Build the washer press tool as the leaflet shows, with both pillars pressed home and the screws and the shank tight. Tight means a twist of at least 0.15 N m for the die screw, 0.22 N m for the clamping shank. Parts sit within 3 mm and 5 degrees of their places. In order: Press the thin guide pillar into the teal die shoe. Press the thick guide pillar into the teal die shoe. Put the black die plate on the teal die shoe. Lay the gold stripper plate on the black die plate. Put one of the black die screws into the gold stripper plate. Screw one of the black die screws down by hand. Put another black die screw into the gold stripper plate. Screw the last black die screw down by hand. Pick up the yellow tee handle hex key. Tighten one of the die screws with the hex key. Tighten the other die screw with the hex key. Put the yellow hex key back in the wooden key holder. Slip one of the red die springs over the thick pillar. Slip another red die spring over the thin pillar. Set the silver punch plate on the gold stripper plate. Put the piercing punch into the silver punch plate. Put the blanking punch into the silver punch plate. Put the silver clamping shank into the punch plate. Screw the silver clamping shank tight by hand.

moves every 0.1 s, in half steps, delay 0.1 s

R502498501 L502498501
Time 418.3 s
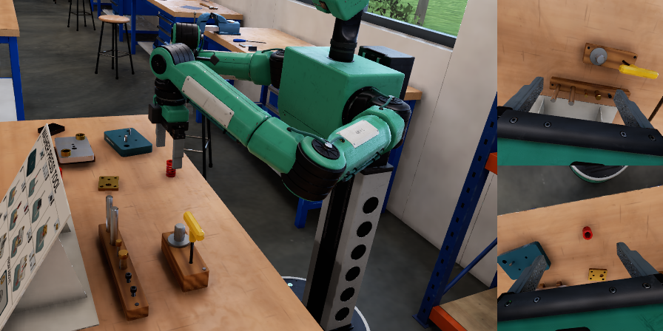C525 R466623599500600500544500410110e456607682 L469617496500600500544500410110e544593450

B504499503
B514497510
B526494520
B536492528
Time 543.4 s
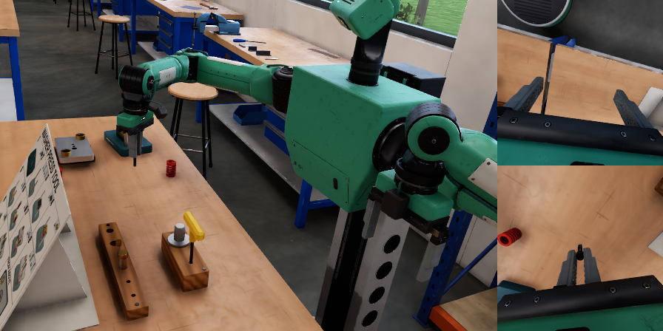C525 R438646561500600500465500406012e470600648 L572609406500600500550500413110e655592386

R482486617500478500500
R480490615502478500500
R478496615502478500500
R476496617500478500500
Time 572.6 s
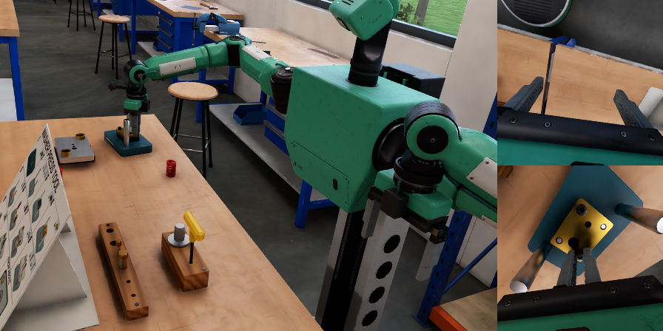C525 R422665638500600500533500594012e506591675 L572609406500600500550500413110e654593386

R504500496500604498500
R504500496498604498500
R504500496498602500500e496506500
R504500496500602500500e500506500
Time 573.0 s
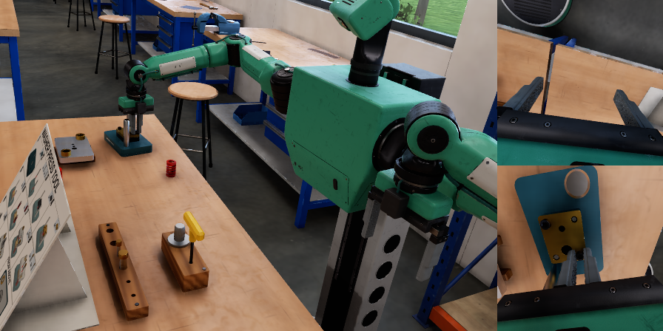C525 R422665638500600500590500544012e506591675 L572609406500600500550500413110e654592386

R504500496500602500500e498502500
R504500496498604500500e498502500
R504500496498604500500
R504500496498604500500
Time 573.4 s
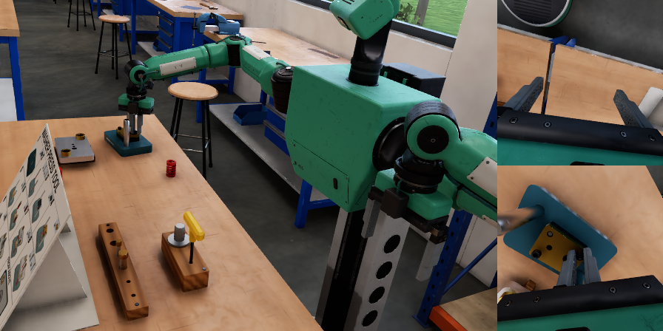C525 R422665638500600500595500468012e506591675 L572609406500600500550500413110e655592386

R504500496498596500500
R504500496500560500500
R504500496500522498500
hold
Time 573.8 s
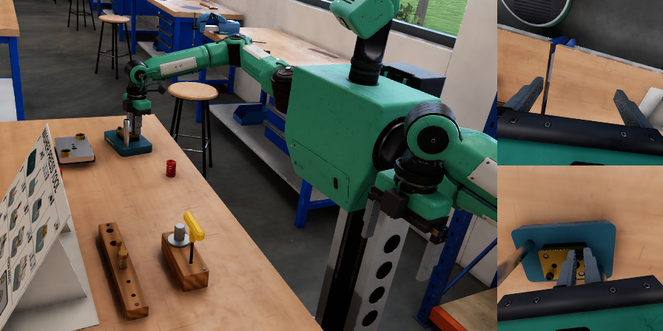C525 R423665638499600500564501423012e506590675 L572609406500600500550500413110e655592386

hold
R504500496498500500514
R504500496498500500513
hold
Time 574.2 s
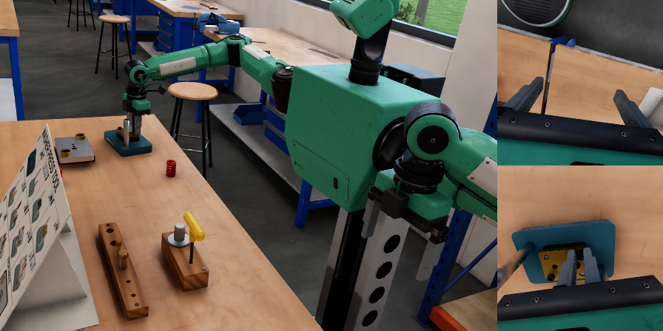C525 R423665638500600500564500423024e506590675 L572609406500600500550500413110e655592386

hold
hold
hold
R502488500
R502472498
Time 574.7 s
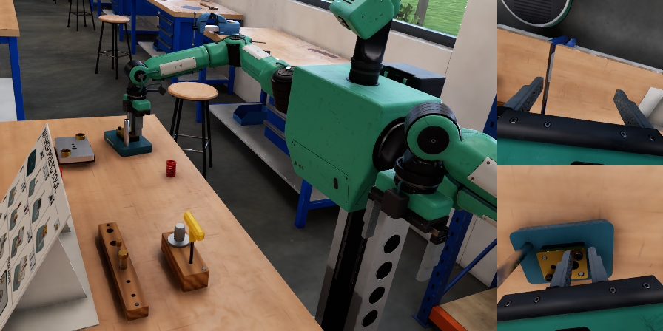C525 R423664638500600500563500423025e506590675 L572609406500600500550500413110e655592386

R503446492500496500500
R507428480500488500500
R515424459500470500500
R522430439500454500515
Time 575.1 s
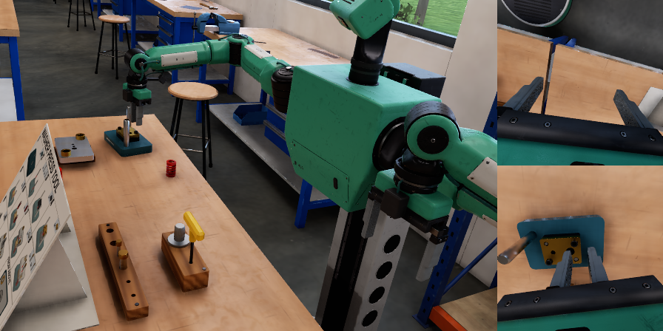C525 R424651633500600499572500431025e507590675 L572609406500600500550500413110e655592386

R532446422500440500500e486512495
R538462410500432500500
R537476406500430500500
R537486404500428500500
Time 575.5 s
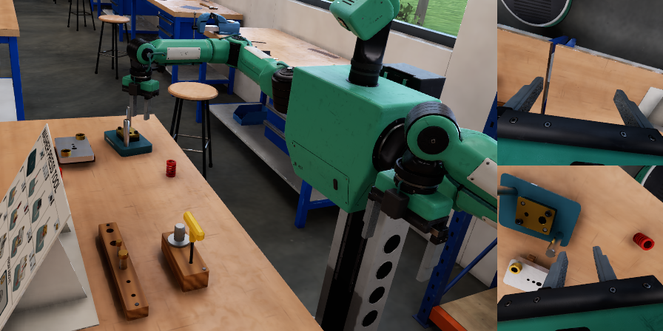C525 R431642614500600500596500473040e503592673 L572609406500600500550500413110e654592386

R537490404500428500500
R537488404500428498500
R537486402498426498500
R539484403498428500500
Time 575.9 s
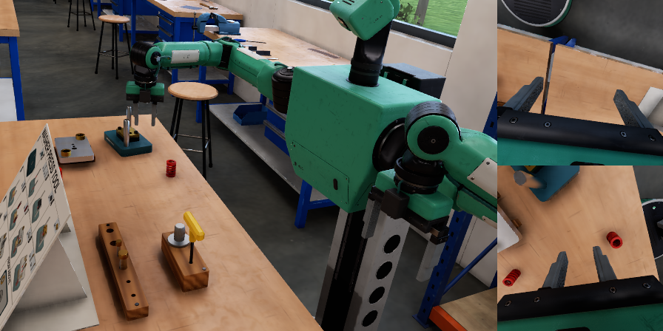C525 R440639590500600500593500536040e493594668 L572609406500600500550500413110e654592386

R539482403498428500500
R539484405500428500500e433508451
R537488406500428500500e432504445
R539490407500428500500e432506439
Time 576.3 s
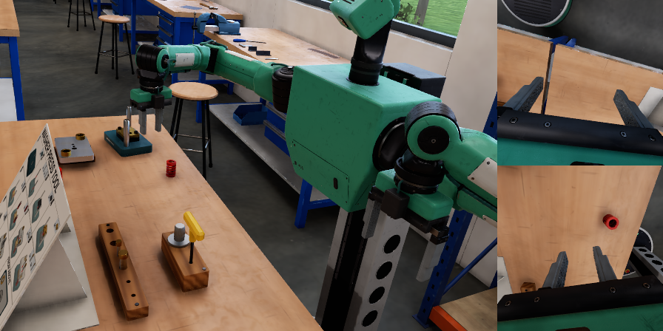C525 R447636571500600500565500576040e479596657 L572609406500600500550500413110e655592386

R539488405498428500500e431510429
R539484403498428500500e430508419
R539484403500428500500e430506411
R541486403500428500500e435504405
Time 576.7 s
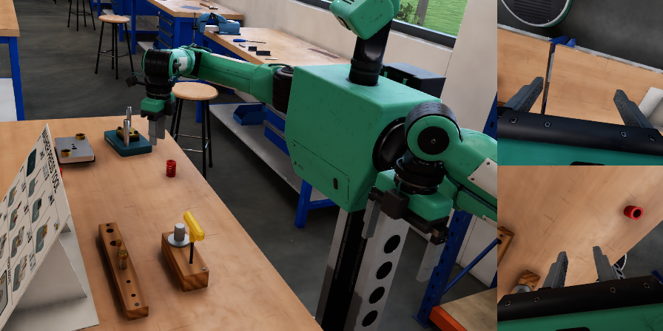C525 R456633549500600500515500599040e463598640 L572609406500600500550500414110e655592386

R541488405500428500500
R539488405498428500500
R539486403498428498500e453492392
R541486403500428498500e460474391
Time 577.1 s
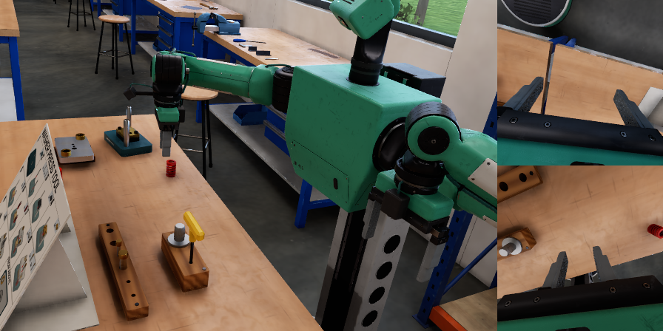C525 R464631528501600500460500592040e452598617 L572609406500600500550500413110e655592386

R537488402498428500500e470472392
R535488404498428500500e477466398
R537488406498428500500e485466397 Le496500498
R539490408498428500500
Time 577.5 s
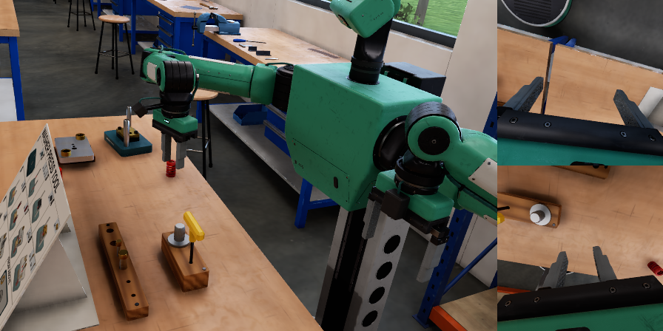C525 R474628503501600501414500551040e446590593 L573609406500600500550500413110e655592386

R539488407498428500500
R537486404498428500500
R539490403498428500500
R539496403498428500500e517468397
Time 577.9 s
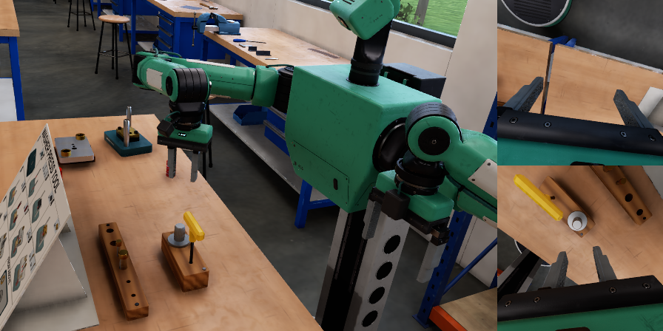C525 R482626481501600501400501497040e447589568 L573609405500600500550500413110e655592386

R536506410498434500500e520468411
R532514422498442502500
R524528446498458500500
R514538469498474500500
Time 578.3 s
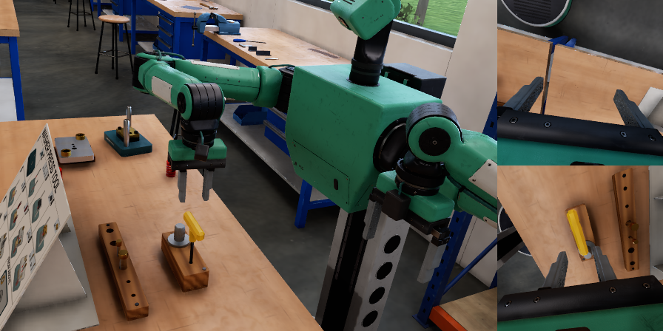C525 R489631465500600501409501460040e451586551 L573609405500600500550500413110e655592386

R507536490498488500500
R502524502
R502512506
hold
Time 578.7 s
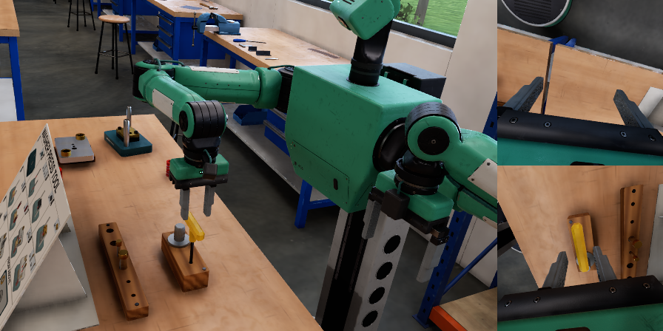C525 R489636465500600500410500457040e451590549 L573609406500600500550500413110e655592386

hold
R500498502
R500500504
R498508506
R493518510500502500500
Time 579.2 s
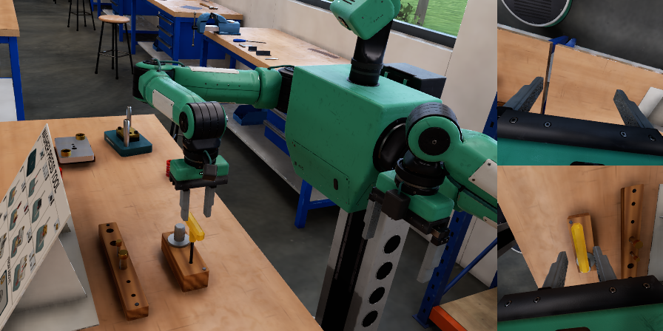C525 R489637465500600500410500457040e451590550 L573609405500600500550500413110e655592386

R495536508
R498552504
R500558504
R500552504
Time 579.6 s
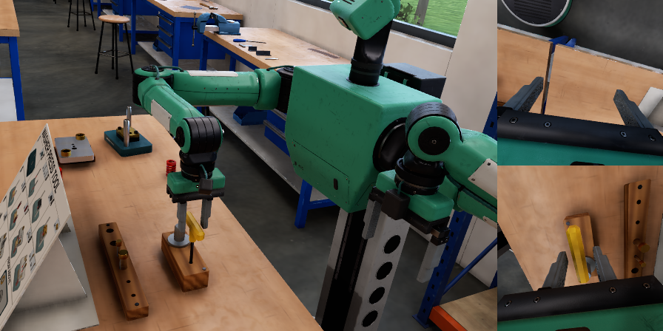C525 R488647466500600501409500458040e451596551 L573609405500600500550500413110e655592386

R502538504
R502524504
R504512504
hold
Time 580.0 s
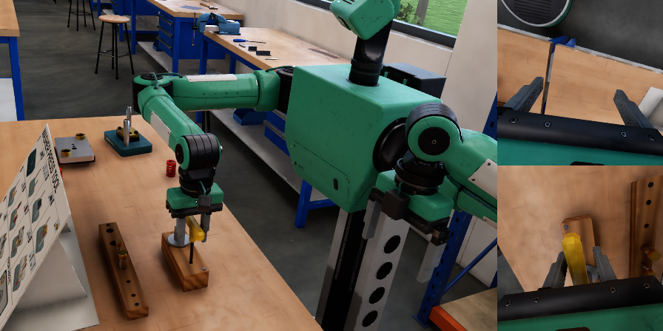C525 R488654466500600501409500458040e451599551 L573609405500600500550500413110e655592386

hold
R500498502500500500460
hold
hold
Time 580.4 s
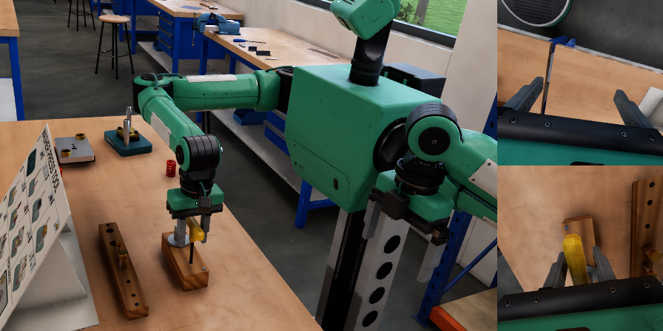C525 R488654466500600501409501458018e451599551 L573609405500600500550500413110e655592386

hold
R502496504
R502486502
R500472502
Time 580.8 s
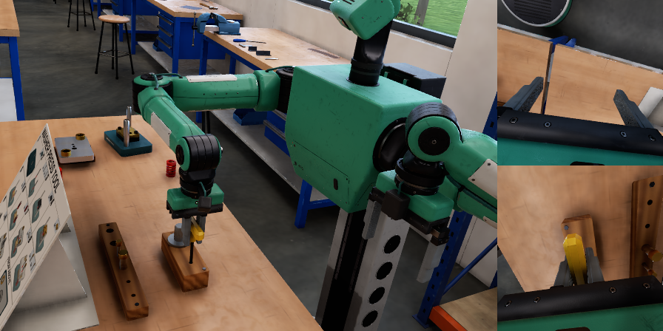C525 R488652466500600501409500458018e451599551 L573609405500600500550500413110e655592386

R500452502
R502440504
R502450504
R500470504
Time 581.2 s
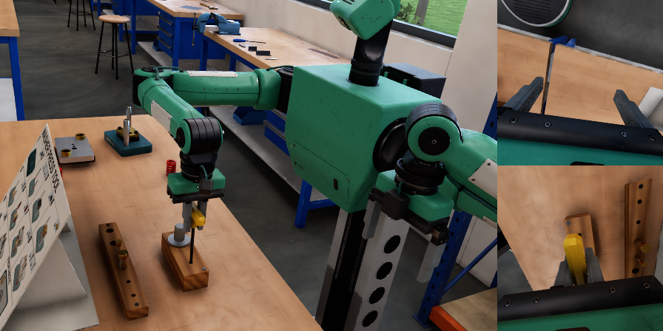C525 R488642466500600501409500458018e451593551 L573609405500600500550500413110e655592386

R500486502
R500494502
hold
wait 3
R500498506
